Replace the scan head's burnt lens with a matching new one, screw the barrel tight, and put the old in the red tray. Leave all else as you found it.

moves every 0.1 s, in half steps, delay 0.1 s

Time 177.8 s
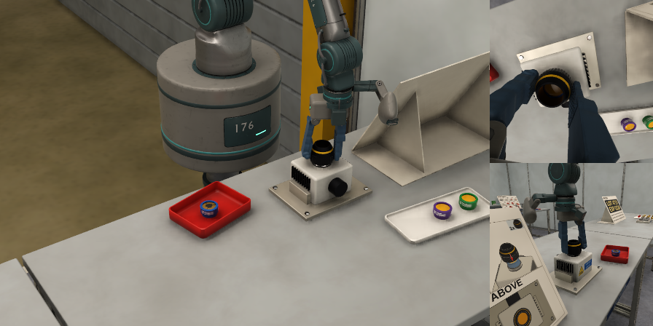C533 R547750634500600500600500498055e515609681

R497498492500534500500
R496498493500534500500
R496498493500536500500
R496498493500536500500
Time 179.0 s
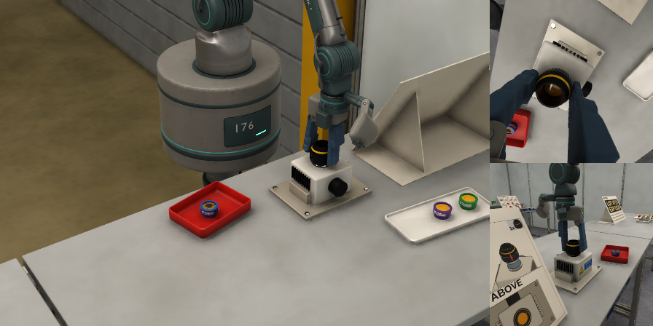C533 R545750629500600500567500426055e514610679

R490498495500534500500
R490500495498534501500
R489500498498536501500
R489500498500536500500
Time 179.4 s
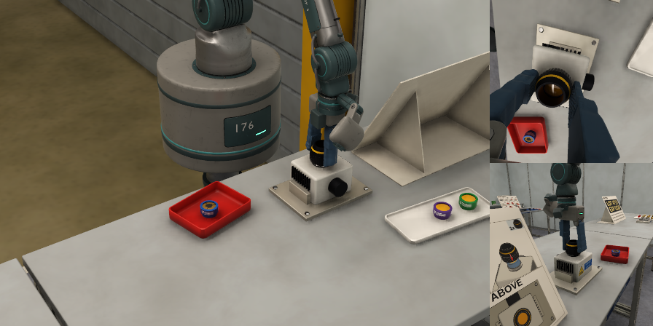C533 R543750627500600500544500410055e514611678

R489500498500534500500
R489500498498534501500
R487500498498534501500
R487500500500534500500
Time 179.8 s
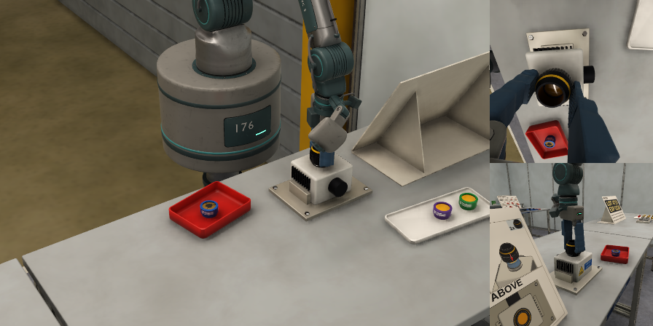C533 R541750627500600500515500401055e512610678

R487500500500534500500
R487500500498534501500
R487500500498534501500
R486500503500534500500
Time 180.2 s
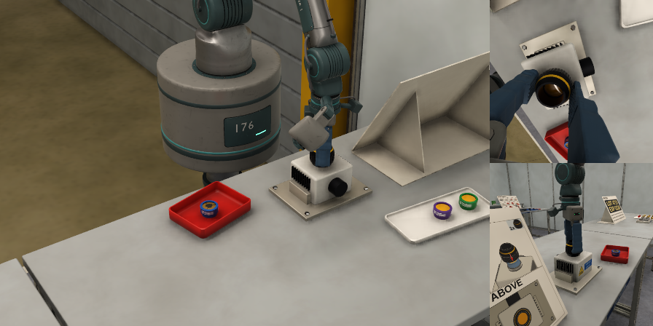C533 R540750627500600500491500400055e512610678

R486500503500534500500
R486500503498534501500
R487500505500534500500
R487500505500534500500
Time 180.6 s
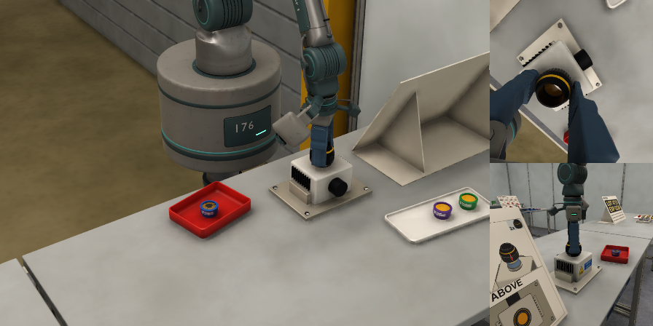C533 R538750627500600500464500407055e511610678

R487500505500534500500
R487500506501534502500
R487500506501534502500
R487500506500534500500
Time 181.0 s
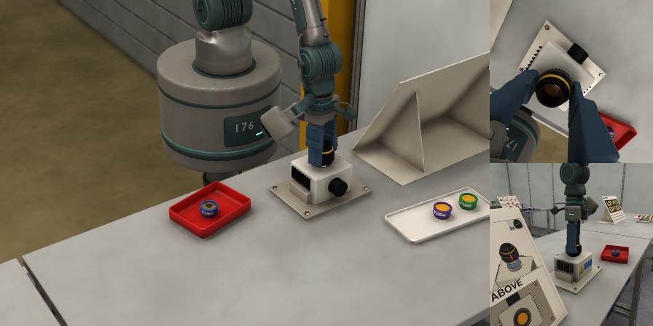C533 R536750628500600500440500420055e510609678

R488500508500534500500
R490500508501528502500
R491500505501518502500
R493500504500508500500
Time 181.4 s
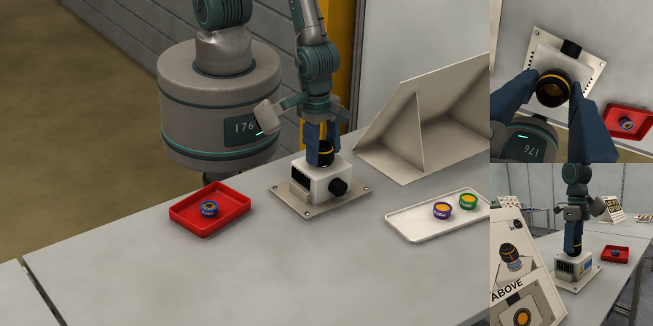C533 R535750629500600500422500437055e509608679

R494500502
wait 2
R494498502
R494498502500498500515
R494496502500498500513
hold
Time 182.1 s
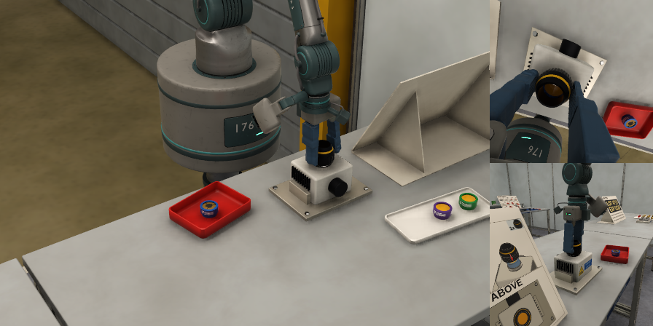C533 R535750629500600500421500438055e509608679

hold
hold
R499500498500492500500
R501500496500484500500
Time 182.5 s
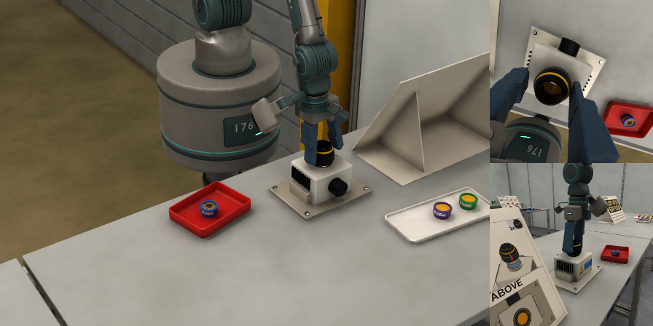C533 R534750629500600500422500437068e509608679

R502498495500474500500
R504498494498468501500
R504498494498464501500
R507498496500464500500
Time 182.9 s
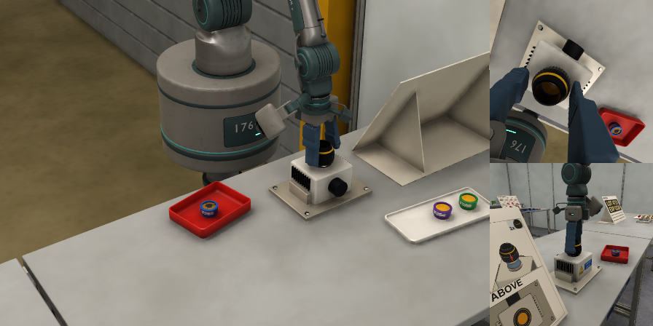C533 R535750628500600500437500422068e509609678

R507496496500464500500
R508496497500466500500
R508498497500466500500
R508498497500464500500
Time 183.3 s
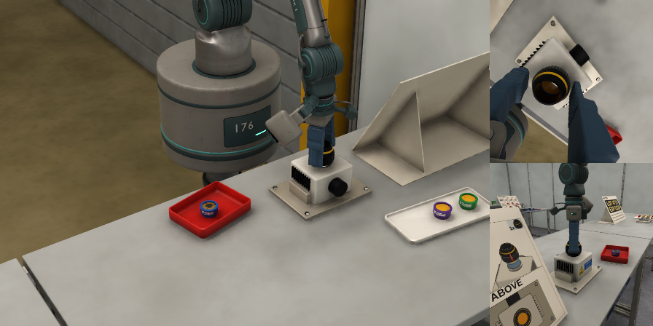C533 R537750626500600500460500408068e510610678

R509498497500464500500
R510498499499466498500
R509498501499466498500
R509498501500464500500
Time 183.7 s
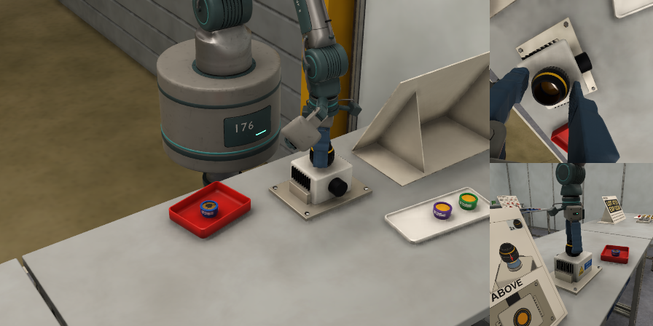C533 R539750626500600500490500400068e511610677

R509498501500464500500
R509498501500466500500
R510496503500466500500
R510496505499464498500
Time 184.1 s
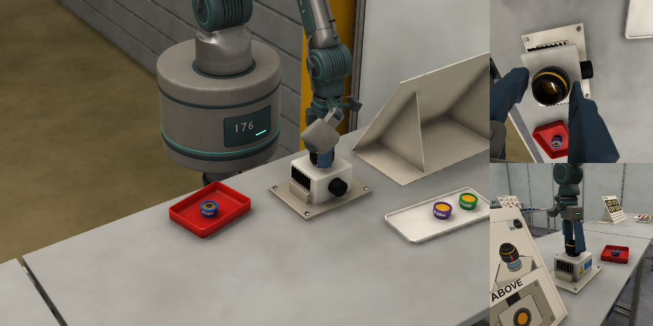C533 R541750626499600500517500402068e513611677

R508498506499464498500
R508498504500466500500
R508498504500466500500
R508498506500464500500
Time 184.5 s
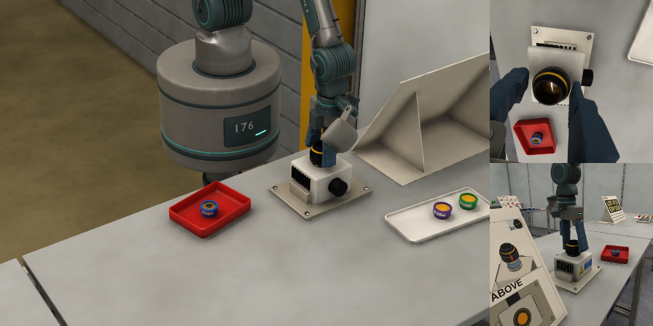C533 R543750626500600500540500409068e513611677

R509498508500464500500
R509498508499466498500
R507498508499466498500
R505498509500464500500
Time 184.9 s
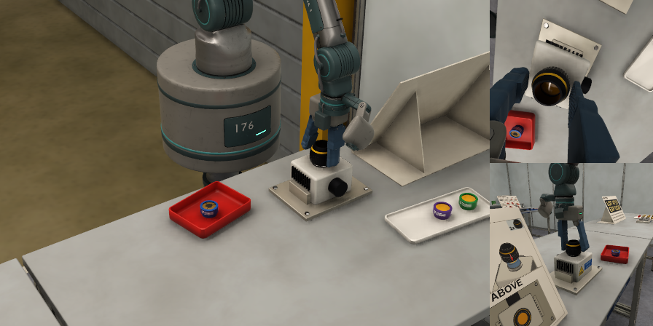C533 R545750627500600500564500423068e514611678

R506498511500464500500
R506498511500466500500
R505496509500466500500
R505496509500464500500
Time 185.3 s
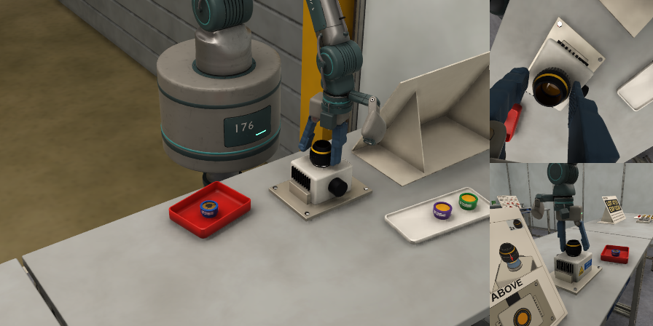C533 R547750629500600500582500443068e515611679

R503498509500464500500
R502498512499466498500
R502498512499466498500
R502498512500464500500
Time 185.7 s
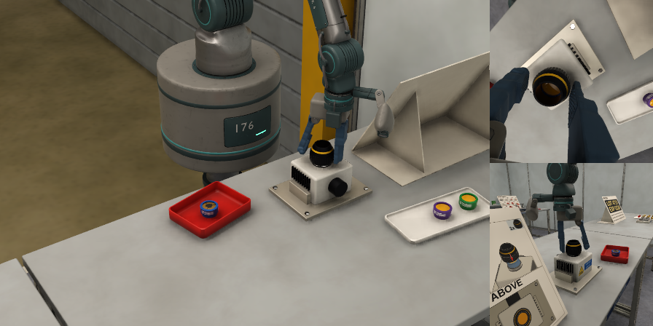C533 R548750631500600500596500471068e516610680

R501498510500464500500
R501498510500466500500
R499498511500466500500
R498496511502464499500
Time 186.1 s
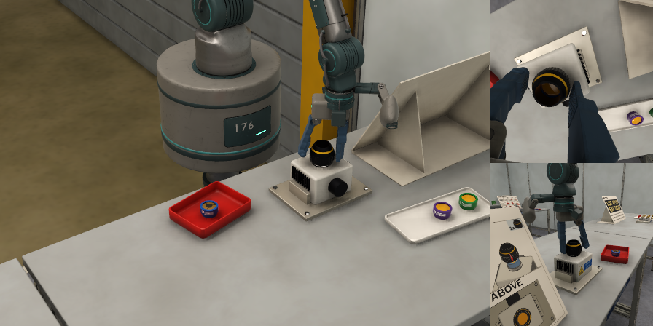C533 R548750633500600500600500494068e516610681

R498496511502464499500
R498498511500466500500
R496500512500466500500
R494498513500466500497
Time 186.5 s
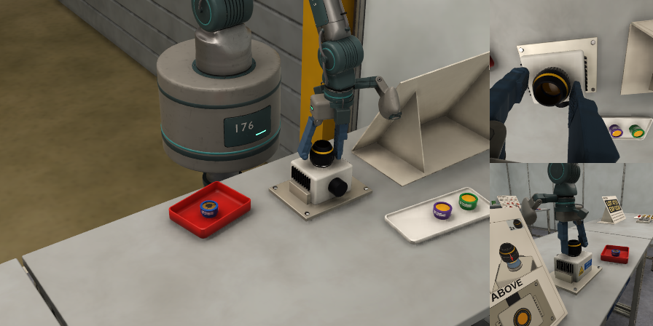C533 R548750636500600500597500525068e516609682

R494498508500472500500
R493498504500480500490
R492498503
R494498502500498500500
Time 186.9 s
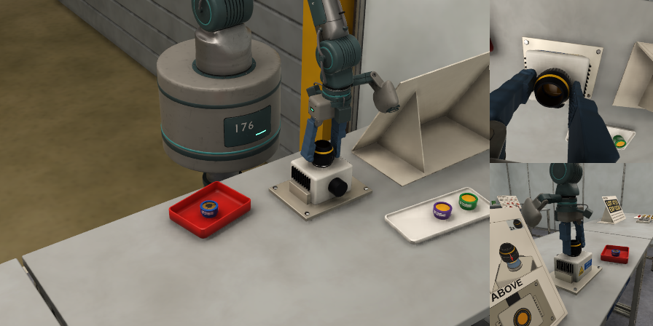C533 R547750636500600500592500540058e515608683

R496498501
hold
R496498501500500500460
R496498501500500500460
R496498501500500500490
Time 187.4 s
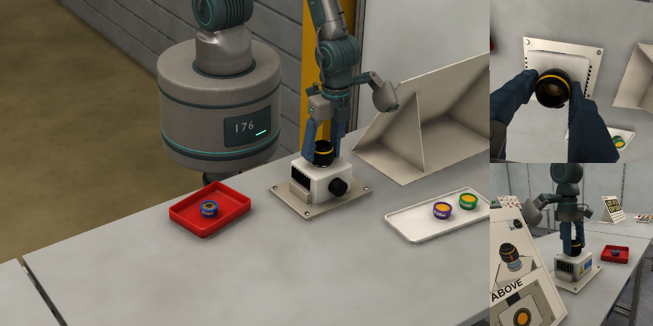C533 R547750637500600500592500540055e515608683

R496498501500500500490
R498498501500502500490
hold
R496498501500500500500
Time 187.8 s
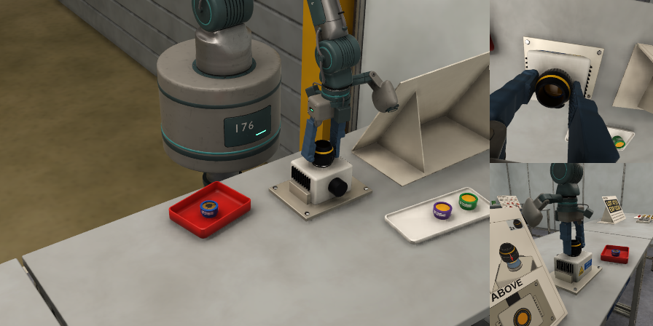C533 R546750636500600500592500540054e515608683

hold
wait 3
R497498499500508500500
R499498496500516500500
R499498496500526500500
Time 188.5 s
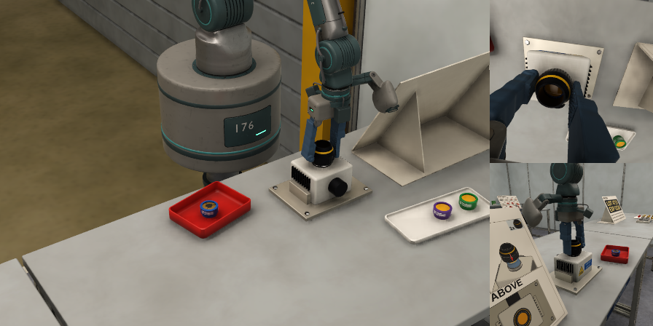C533 R547750636500600500592500538054e515608683

R500498494500534500500
R499498492500536500500
R497498492500536500500
R497498492500536500500
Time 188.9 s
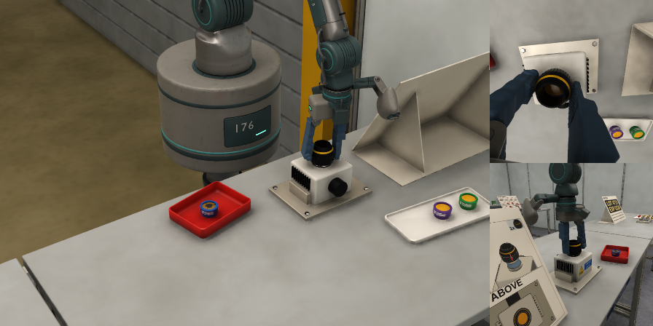C533 R547750635500600500599500516054e515609682

R497498491500536500500
R497500491500536500500
R495500491500536500500
R495498491500536500500
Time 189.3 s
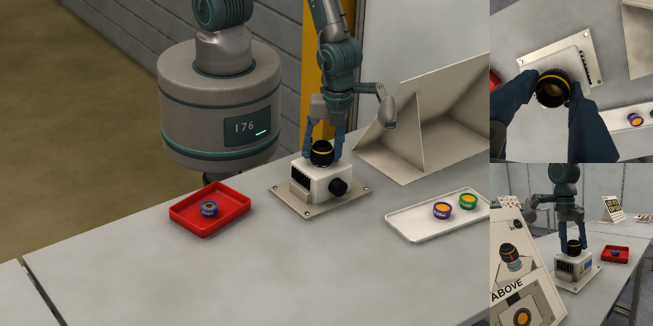C533 R547750633500600500599500489054e515610681

R493498492500536500500
R493498492500536500500
R493498492500534500500
R491498492500534500500
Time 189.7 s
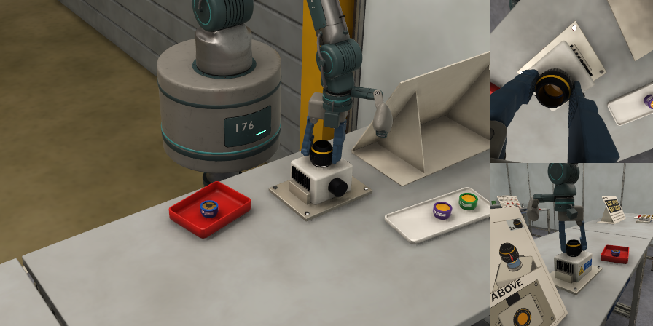C533 R547750631500600500592500462054e515610680

R491498492500536500500
R491498492500536500500
R489500493498536501500
R489500493498536501500
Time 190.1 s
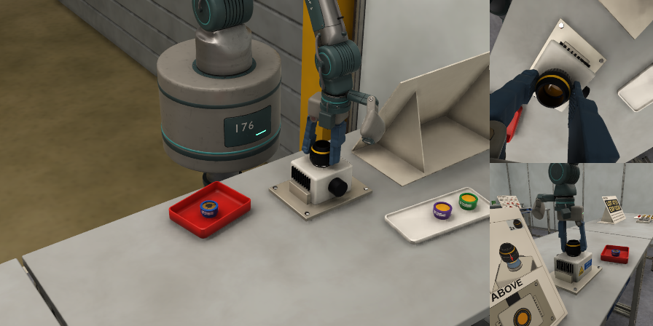C533 R546750629500600500579500438054e515610679

R489500493500534500500
R487500494500534500500
R487500494498534501500
R488500496498534501500
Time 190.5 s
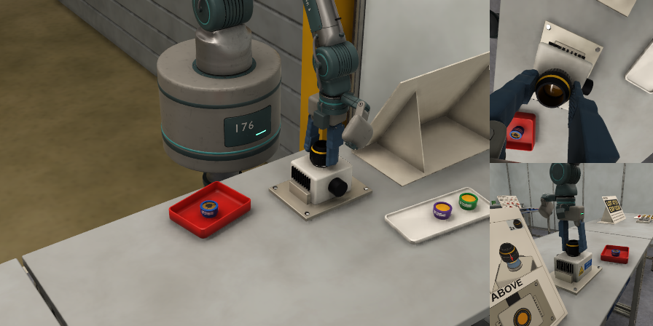C533 R544750628500600500556500417054e514611678

R486500496498536501500
R486500496498536501500
R486500496498534501500
R484500497498534501500
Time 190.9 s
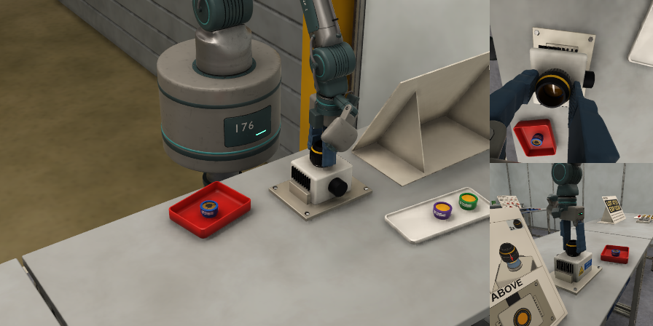C533 R543750627500600500532500405054e513610678

R485500499498536501500
R485500499500534500500
R485500499501534502500
R485500501499534503500
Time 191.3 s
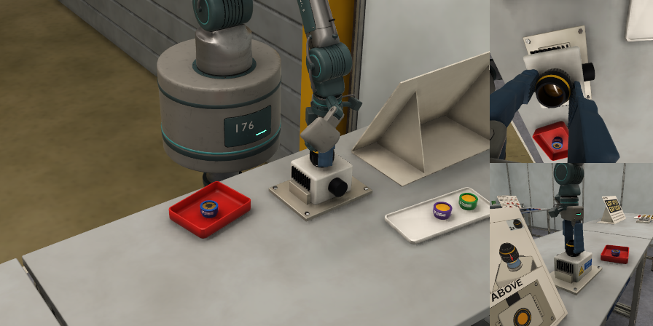C533 R541750627501600500508500400054e512610677

R484500501501534502500
R484500503501536502500
R484500503501534502500
R484500503501534502500
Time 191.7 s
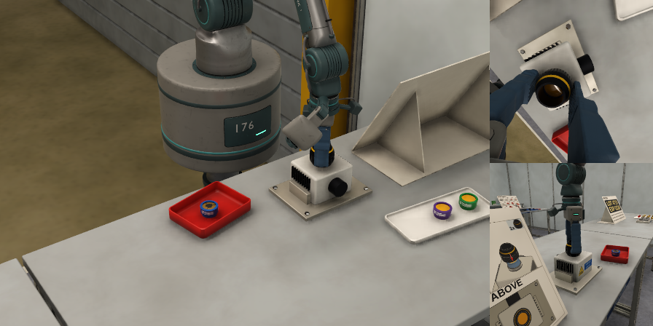C533 R539750627500600500480500402054e511610678

R484500503501534502500
R485500505501534502500
R485500505501534502500
R485500505501536502500
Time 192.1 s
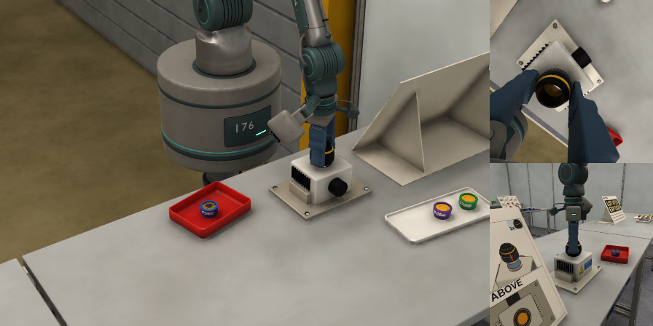C533 R537750628500600500452500412054e510609678

R486500507501536502500
R486500507501534502500
R486500507501532502500
R487500506501528502500
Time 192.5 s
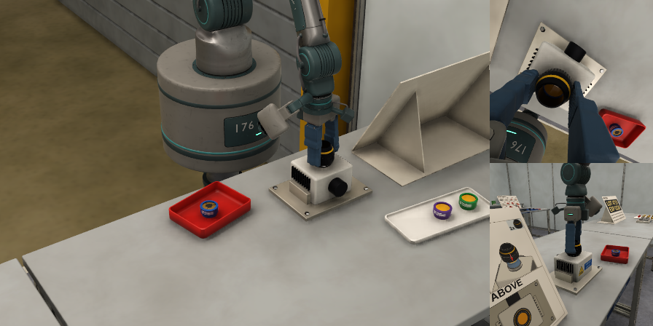C533 R536750628500600500432500426054e509609678

R489500506501520502500
hold
R491500503501502502500
hold
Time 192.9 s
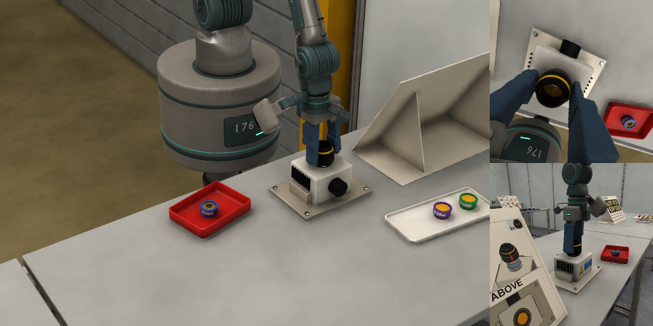C533 R535750629500600500422500438054e509608679

hold
R492498503
R492496503501498502514
hold
hold
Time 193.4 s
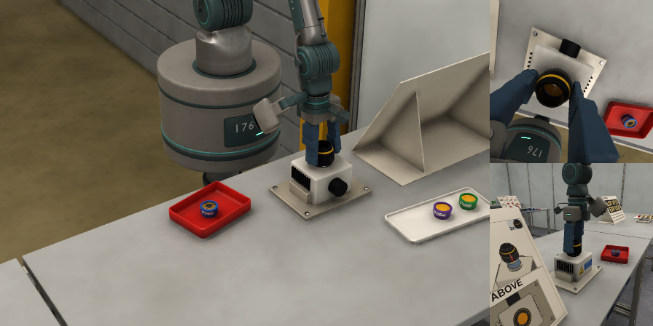C533 R534750629500600500422500438062e509608679

R498498501500500500500
hold
R499498498500492500500
R499498496500484500500
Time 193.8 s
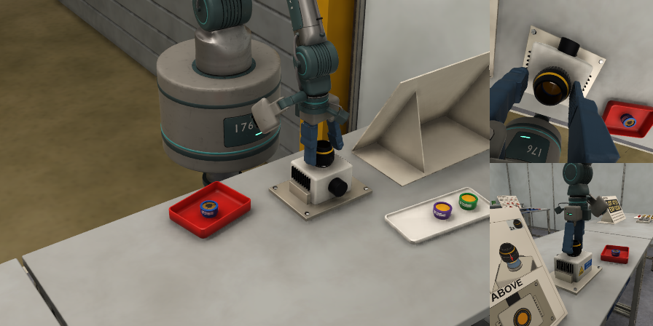C533 R534750629500600500422500437068e509608679

R501498496500474500500
R503498497500468500500
R507498496500464500500
R506498494500464500500
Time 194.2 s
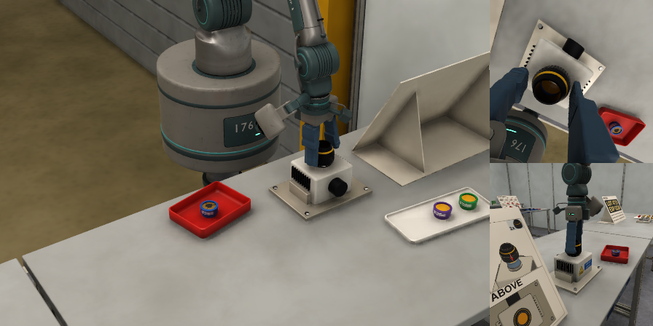C533 R534750628500600500437500422068e509609678

R506498494500464500500
R507498496499464498500
R509496497497466499500
R509496497498466501500
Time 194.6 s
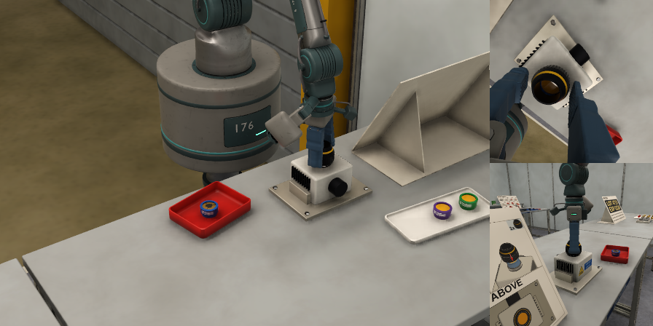C533 R536750626500600500461500408068e510610677

R509498497500464500500
R509498497500464500500
R508498499500466500500
R510498503499466498500
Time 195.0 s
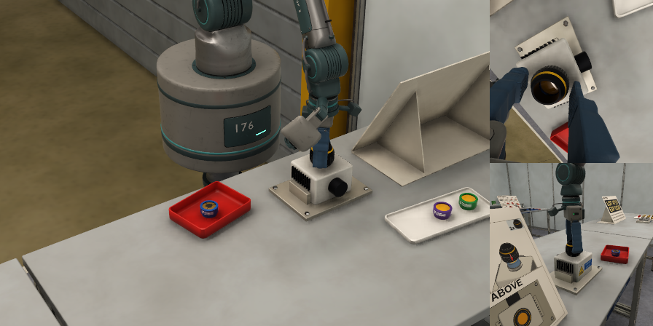C533 R539750625499600500490500400068e511610677

R510498503499464498500
R508498504500464500500
R510498503500466500500
R510498503500466500500
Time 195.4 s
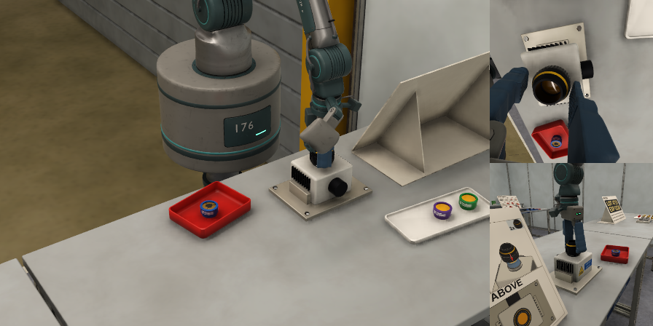C533 R541750626500600500515500401068e512611677

R510498503500464500500
R508498506500464500500
R508498506500466500500
R508496506499466498500
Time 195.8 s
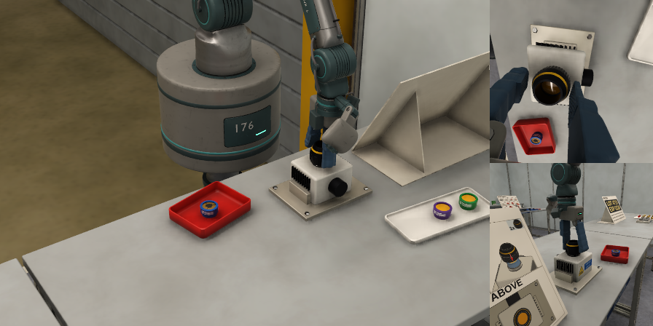C533 R543750626499600500541500409068e513611677

R507496508499464498500
R507498508500464500500
R507498508500466500500
R507498508500466500500
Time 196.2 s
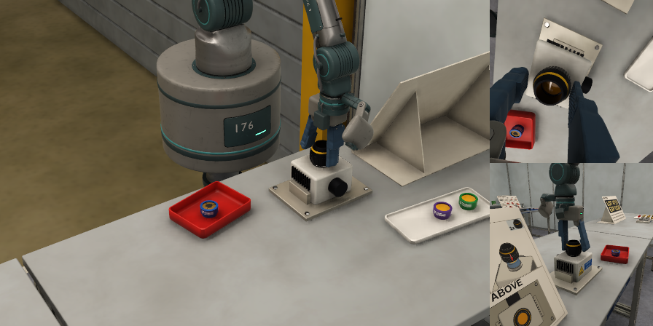C533 R545750627500600500564500423068e514611678

R505498509500464500500
R505498509500464500500
R506498511500466500500
R504496511500466500500
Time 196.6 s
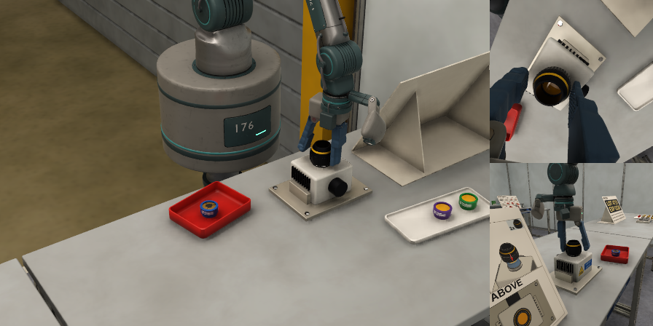C533 R546750629500600500582500443068e515611679

R504496511501464497500
R503498509501464497500
R501498510500466500500
R502498512500466500500
